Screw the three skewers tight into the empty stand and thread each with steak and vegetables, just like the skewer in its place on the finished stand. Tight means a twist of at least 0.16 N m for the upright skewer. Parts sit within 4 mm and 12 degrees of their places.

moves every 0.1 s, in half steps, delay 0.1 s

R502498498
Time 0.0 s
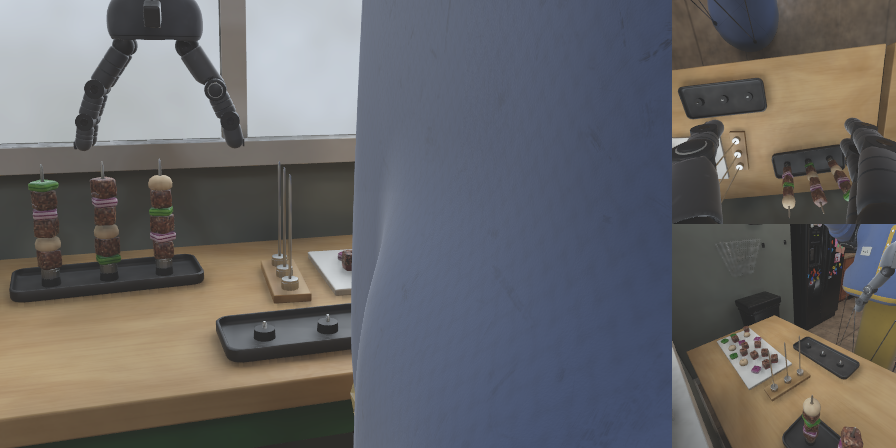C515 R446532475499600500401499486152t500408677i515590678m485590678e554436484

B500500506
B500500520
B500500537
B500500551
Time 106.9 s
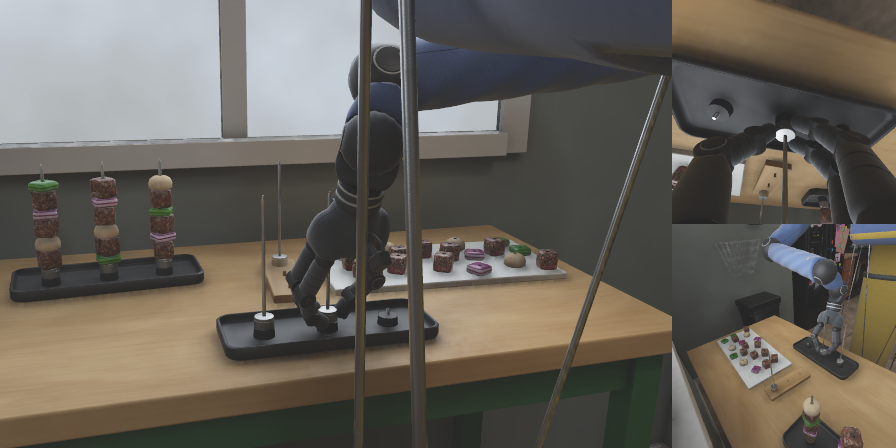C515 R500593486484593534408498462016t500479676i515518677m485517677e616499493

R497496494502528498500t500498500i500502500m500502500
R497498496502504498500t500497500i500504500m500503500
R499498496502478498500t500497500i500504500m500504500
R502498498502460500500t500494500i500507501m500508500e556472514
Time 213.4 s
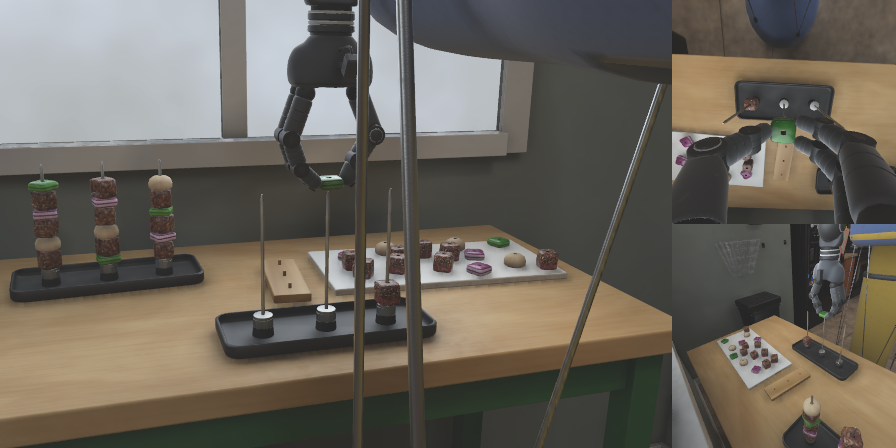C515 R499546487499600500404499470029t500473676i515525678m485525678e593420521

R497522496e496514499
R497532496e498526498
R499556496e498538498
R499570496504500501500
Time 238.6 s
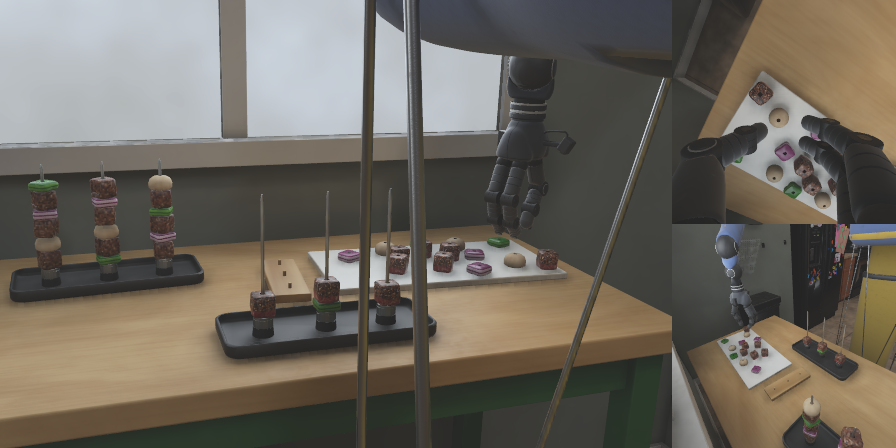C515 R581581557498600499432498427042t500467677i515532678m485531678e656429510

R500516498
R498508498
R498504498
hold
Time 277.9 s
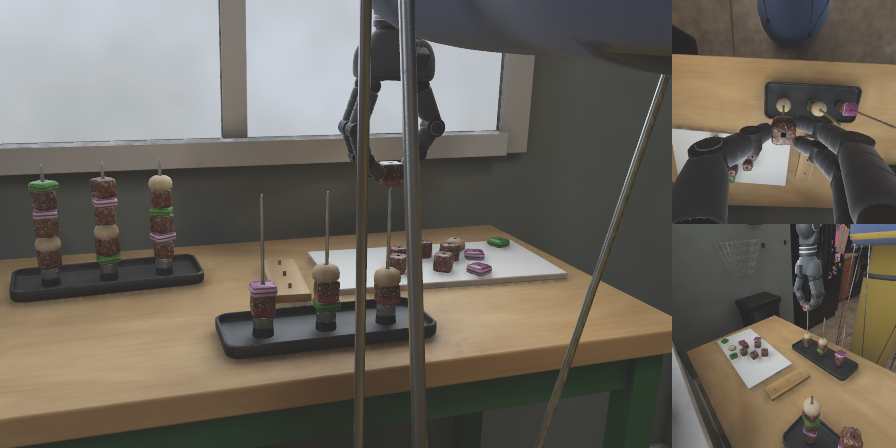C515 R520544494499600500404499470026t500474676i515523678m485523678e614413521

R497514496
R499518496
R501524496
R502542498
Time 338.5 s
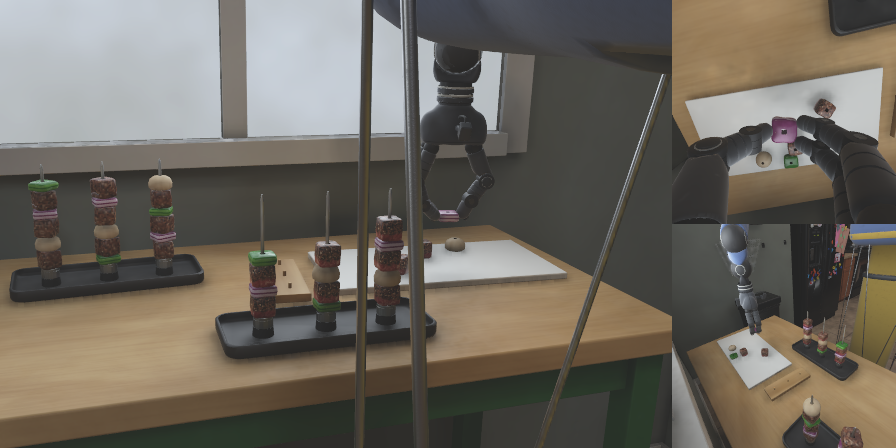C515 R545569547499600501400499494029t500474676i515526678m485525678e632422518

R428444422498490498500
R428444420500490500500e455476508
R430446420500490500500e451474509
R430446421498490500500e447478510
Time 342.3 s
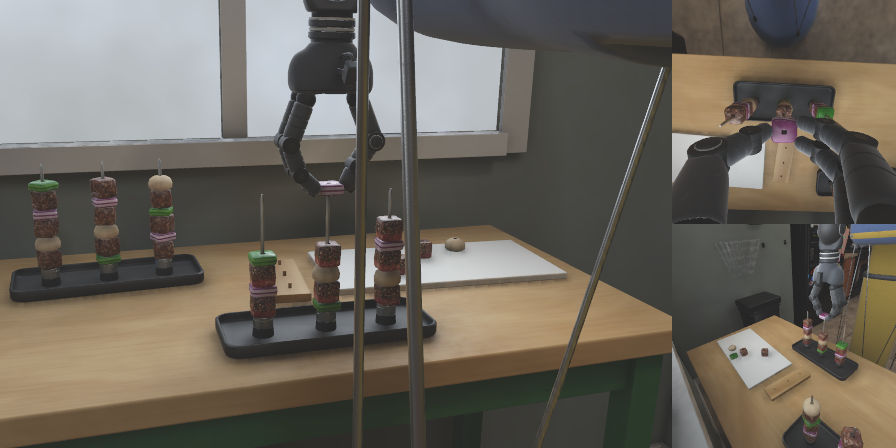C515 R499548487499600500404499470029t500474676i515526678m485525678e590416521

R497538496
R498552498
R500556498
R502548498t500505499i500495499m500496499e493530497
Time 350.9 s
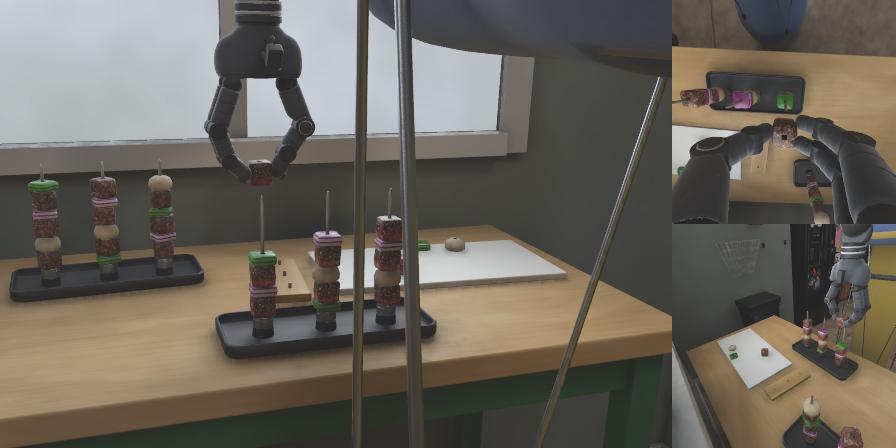C515 R476543486499600500404499470026t500475677i515524678m485524678e570414517

hold
hold
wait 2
R502498487
R506500478
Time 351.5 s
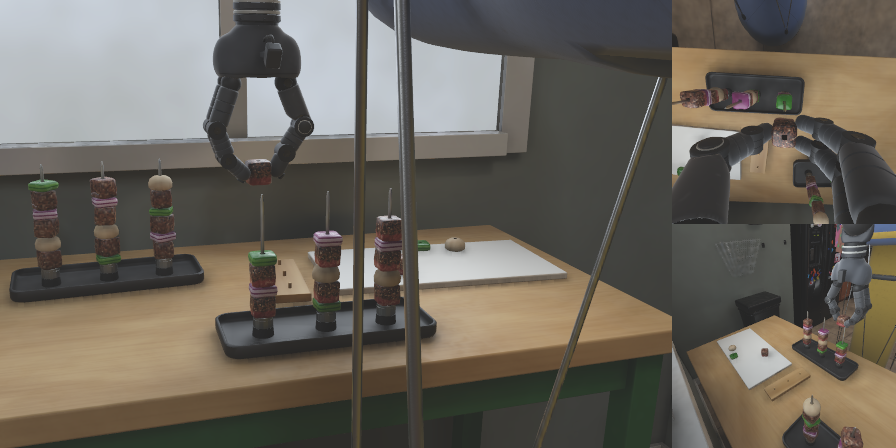C515 R476543485499600500404499470026t500475677i515524678m485524678e570415517

R507502474
R506502477
R503504483
R502508489
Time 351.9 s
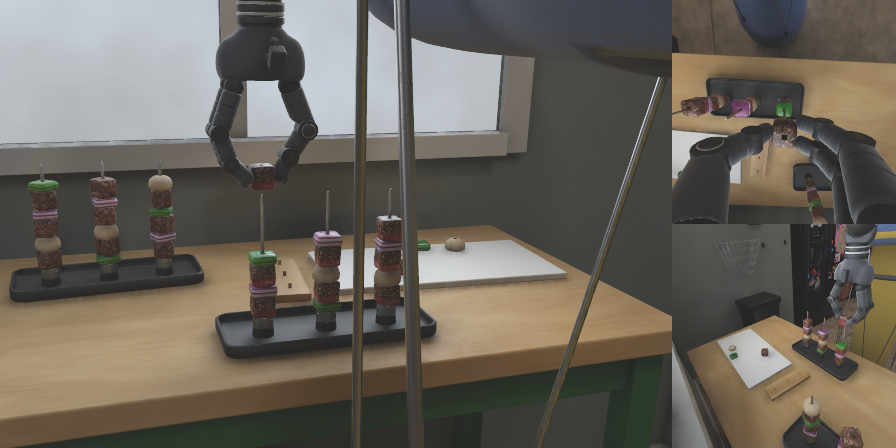C515 R477544481499600500405499470026t500475677i515524678m485524678e570416517

R501512494
R499512496
R500518498e496512499
R500526498e496512499
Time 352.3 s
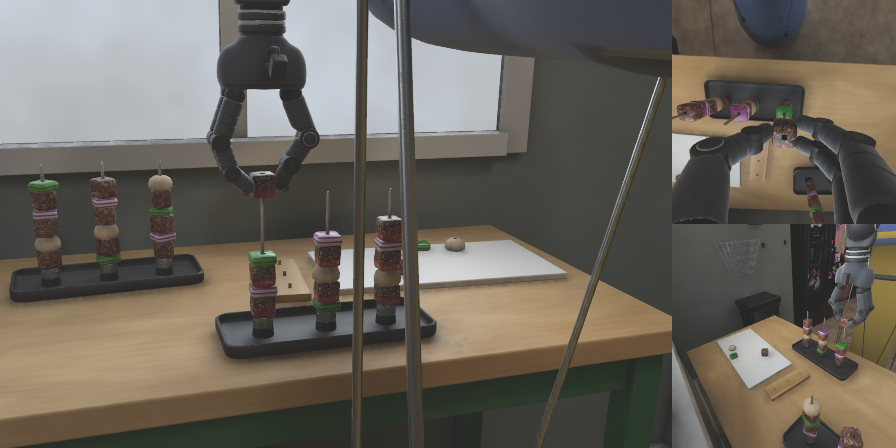C515 R478547480499600500405499470026t500475677i515524678m485524678e569418517

R500544498
R499560496
R499560496
R500550498t500506498i500495498m500495498
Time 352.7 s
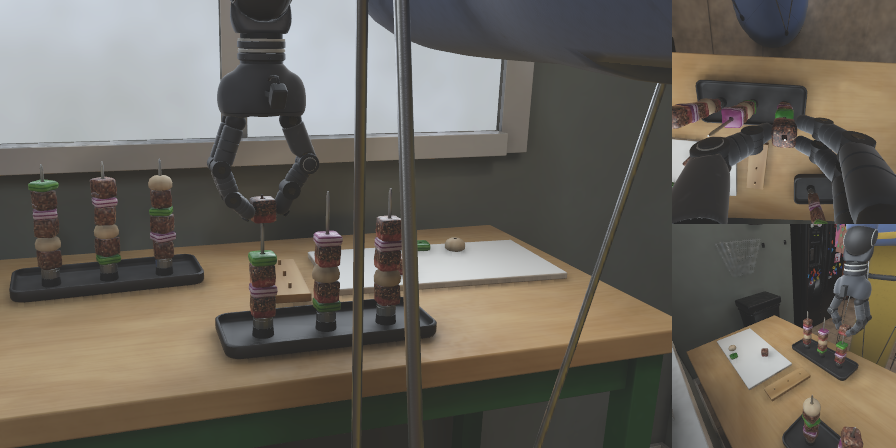C515 R478559480500600500405500470026t500475677i515524678m485524678e568426516

R499536496t500502500i500498500m500498500
R499522496t500499500i500501500m500501500
Rt500498500i500502500m500502500
R500498498t500497500i500503500m500504500
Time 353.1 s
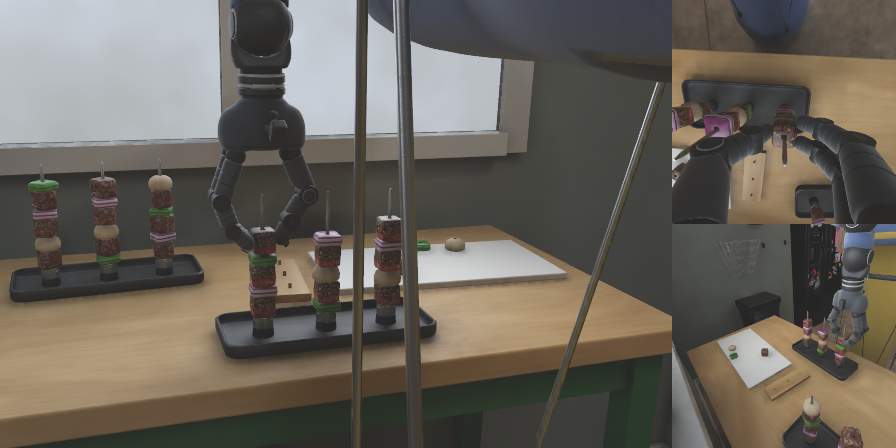C515 R478565480500600500405500470028t500474677i515525678m485525678e567430516

Rt500496500i500504500m500505500
Rt500495500i500504500
hold
hold
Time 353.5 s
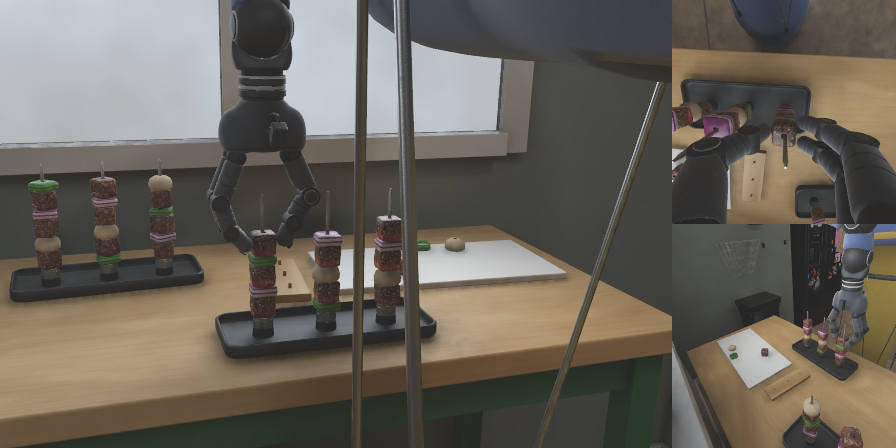C515 R478565480499600500405499470037t500469677i515529678m485530678e567430516

R495486507i500501500
R492470520e505476503
R489448539500498500500e507462505
R494440554500494500500e516452507
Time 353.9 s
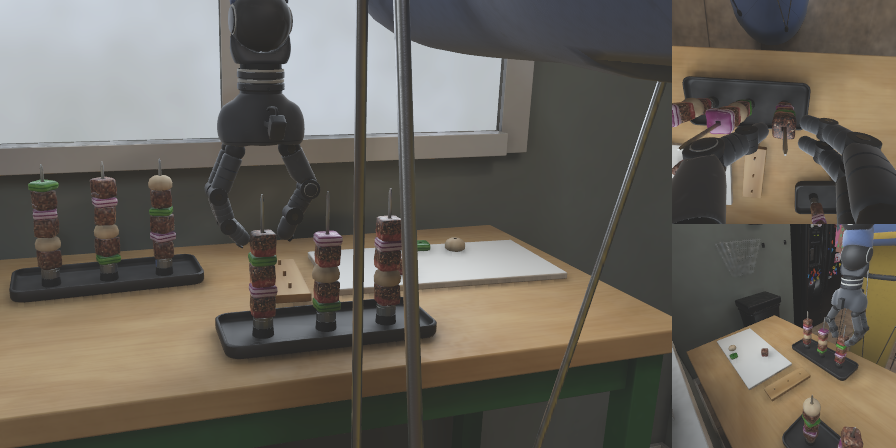C515 R477561484499600500405499470040t500468677i515530678m485531678e568425516

R518466574500480500500
R547498587500466500500
R564516590500458500500
R569522587500456500500
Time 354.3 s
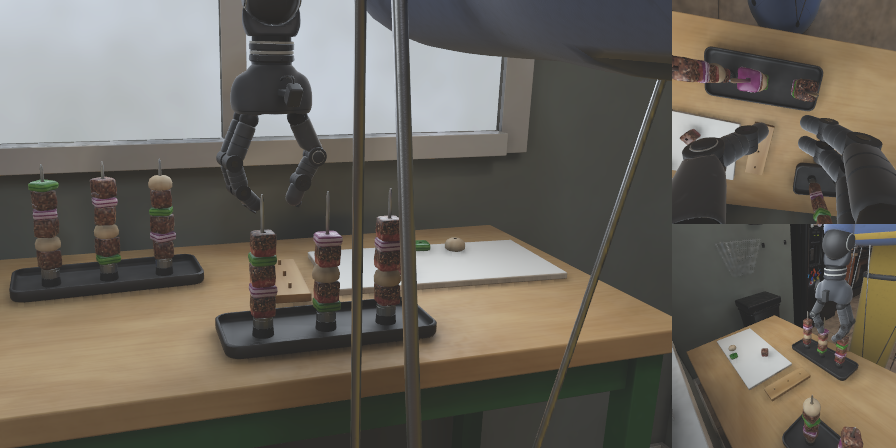C515 R483556501499600500412499453040t500468677i515530678m485531678e579419519

R570524589502454500500
R568522591502454502500e550482509
R566518593502456500500
R565516598502456500500
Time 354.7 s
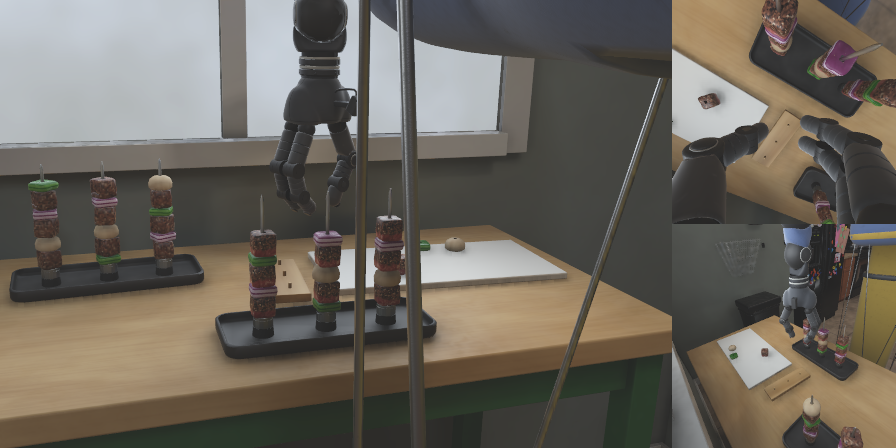C515 R498562521499600500433499425040t500468677i515530678m485531678e591415521

R568520593500454500500e540494505
R570522589500454500500
R569524587502456500500
R567524587502456502500e545536502
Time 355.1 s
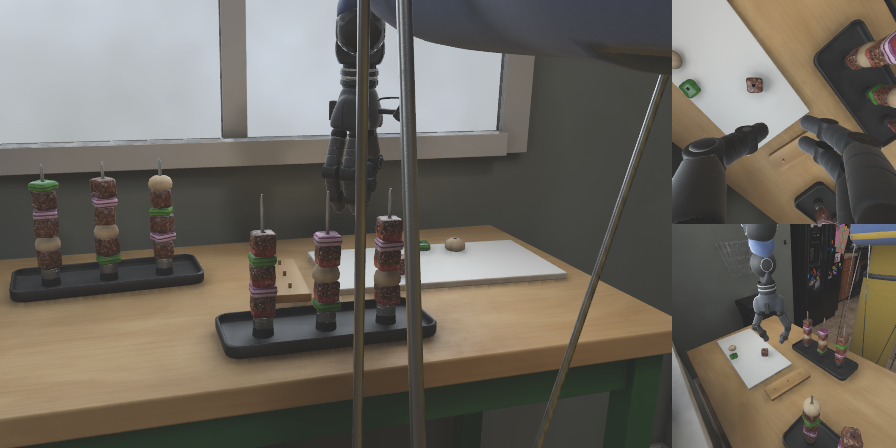C515 R514567542500600499463499407040t500468677i515530678m485531678e599414521

R568522591502454502500e555552500
R570522591502454500500e532538498
R566520591502454500500e518534499
R561520588502456500500e511530496
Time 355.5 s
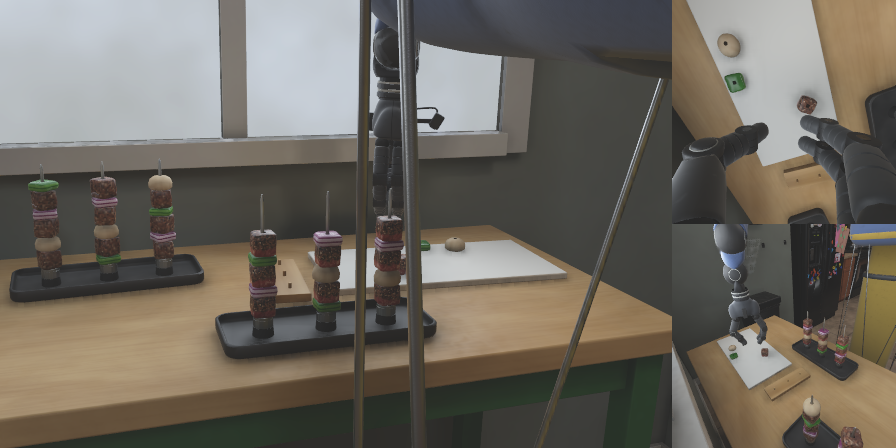C515 R529572563499600498497498400040t500468677i515530678m485531678e607422521

R561528574502462500500e504532497
R549524564502468500500e501542496
R532530541502478500500e497550494
R515532517502490500500
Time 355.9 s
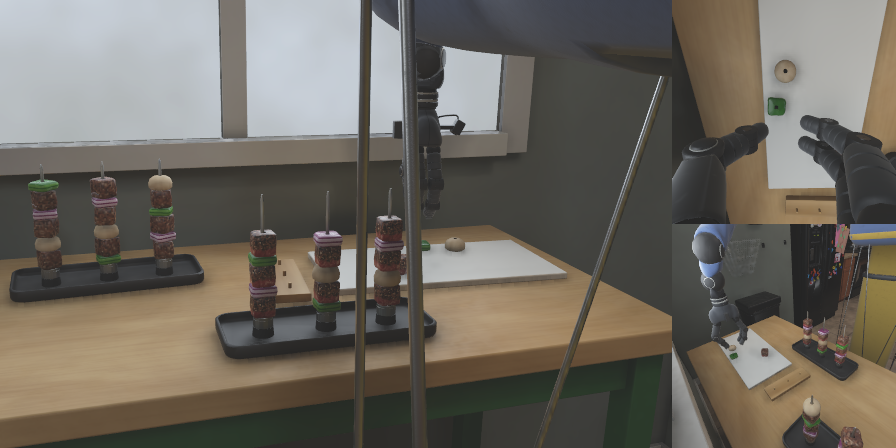C515 R541579579499600498524498403040t500468677i515530678m485531678e609429520

R503526504
R500518498
R499510496502500500500
R499504496
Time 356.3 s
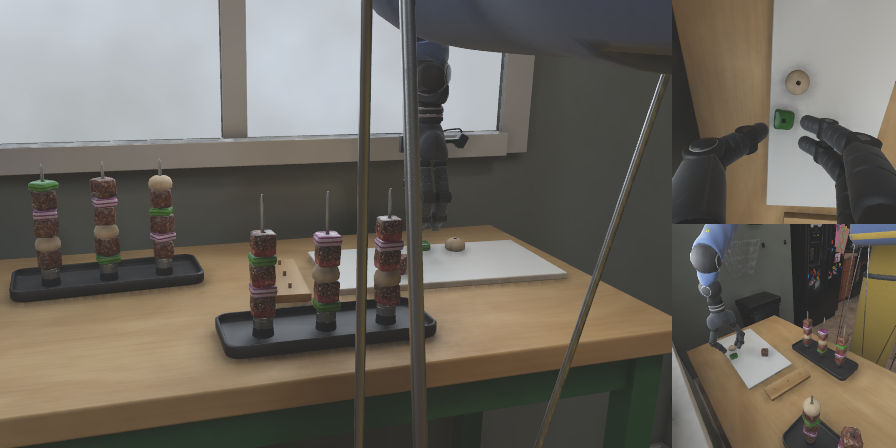C515 R542585581500600498526498404040t500468677i515530678m485531678e607433520

hold
hold
hold
hold
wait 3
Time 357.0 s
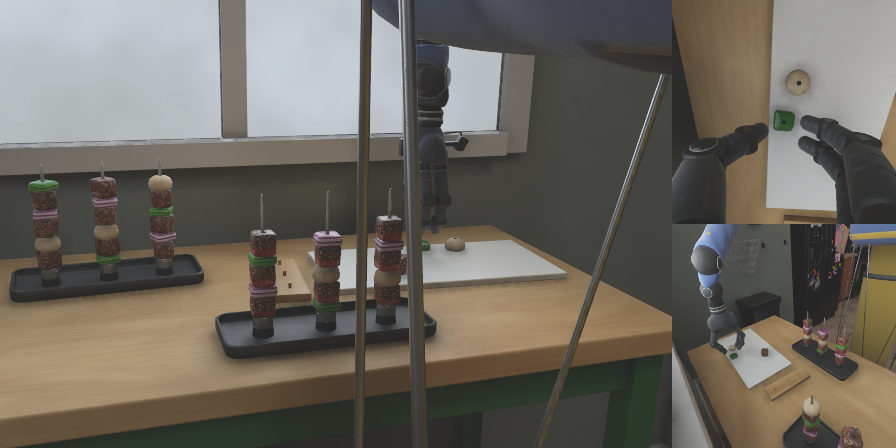C515 R542585581500600499527499404040t500468677i515530678m485531678e607433520

R498506498500508500500
R498518498500514500500
R499528496502510500500
R500530498
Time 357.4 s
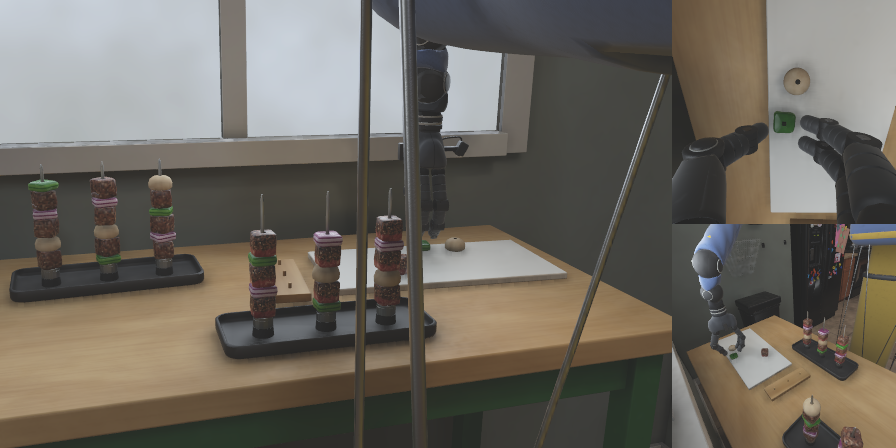C515 R542589581500600499520499402040t500468677i515530678m485531678e606437520

R499526496
R497516496
R499508496
R499504496500500500500t500505500i500495500m500495500
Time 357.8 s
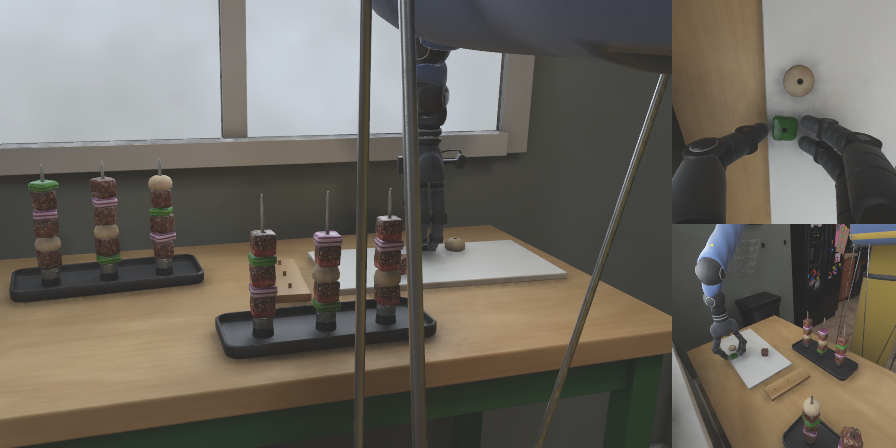C515 R542594581500600499520499402040t500468677i515530678m485531678e605440519

R500502498t500506500m500494500
R500500498i500494500
Rt500506500i500495500m500494500
Rt500502499i500499499m500498499
Rt500505498i500497499m500496499
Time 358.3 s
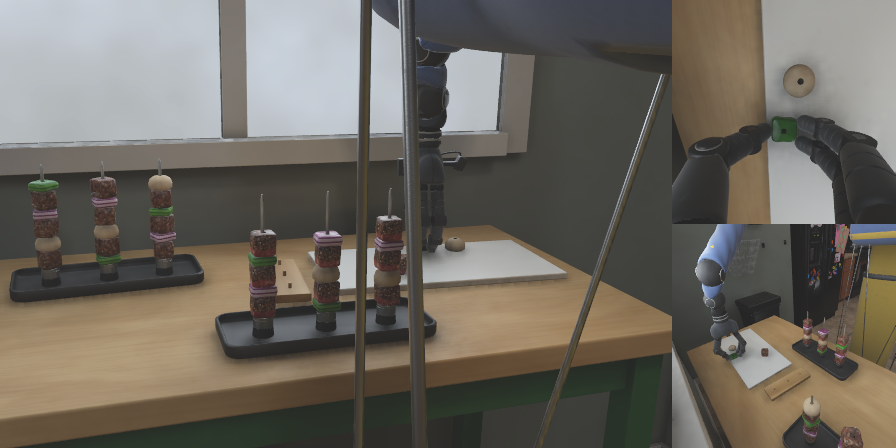C515 R542595581499600499520499402031t500473677i515526678m485526679e604441519

Rt500508497i500495498m500494498
Rt500509497i500493498m500493498
hold
R500494498
R500490498
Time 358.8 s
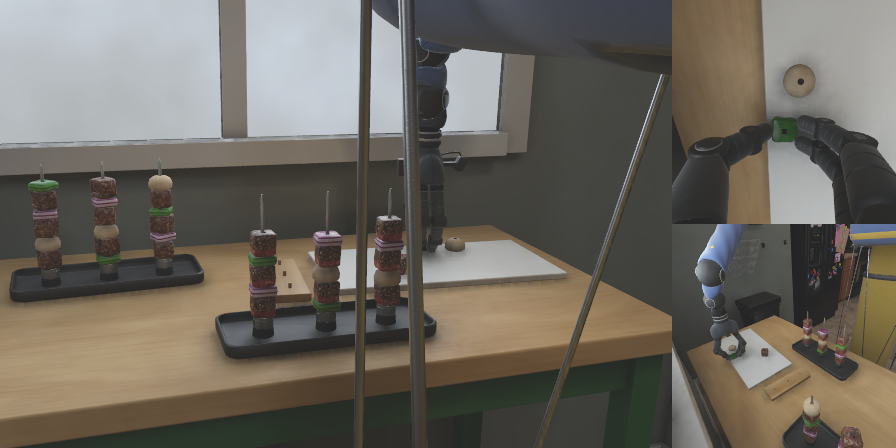C515 R542595581499600499520499402029t500474676i515526678m485526678e604441519

R501484496
R501474496
R499462494500502500500
R492444479500510500500
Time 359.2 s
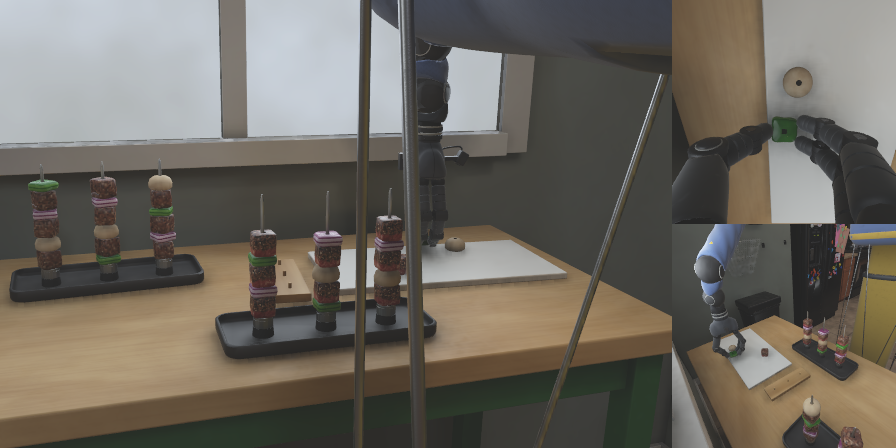C515 R542590581499600499519499402029t500474676i515526678m485526678e607437519

R488430457500520500500e531462504
R479430433500534500500e535466504
R471434412500544500500e537478501
R469438402498548498500e534484498
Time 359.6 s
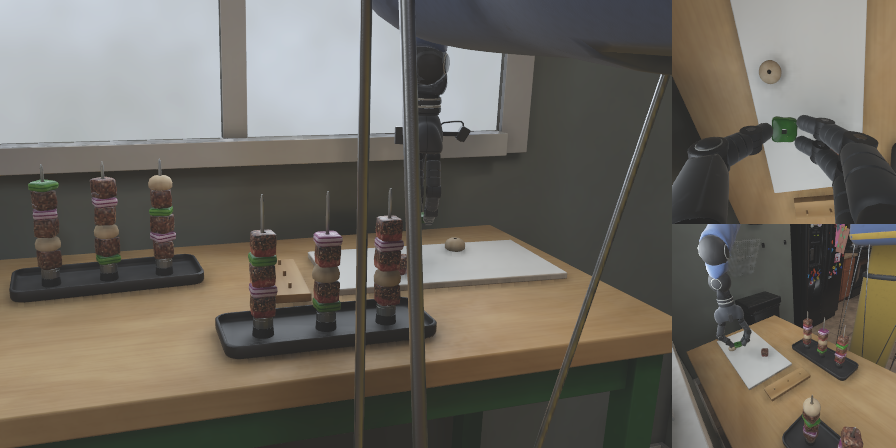C515 R537574565499600501491500400029t500474676i515526678m485526678e617429520

R471436402498548498500e526488499
R472436404498548500500e524488498
R472434406496548501500e522488498
R472434404496548501500e512488500
